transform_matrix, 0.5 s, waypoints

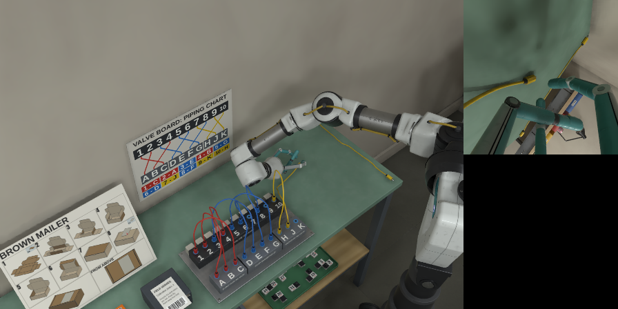R 491 -409 36, -42 -78 -47, -23 -41 88, 50, tips 0 54 154, 18 9 199, -17 10 200. Base. Camera 271 938 1565, 23 -63 -74, -95 -32 -2
matrix: 0.878 -0.225 -0.422 0.491 -0.478 -0.409 -0.777 -0.409 0.002 0.884 -0.467 0.036; gripper: 0.050; thumb: 0.000 0.054 0.154; index: 0.018 0.009 0.199; middle: -0.017 0.010 0.200
base: 0.000 0.000 0.000

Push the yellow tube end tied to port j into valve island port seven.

matrix: 0.884 -0.223 -0.411 0.492 -0.468 -0.414 -0.781 -0.407 0.004 0.883 -0.470 0.027; middle: -0.017 0.010 0.199
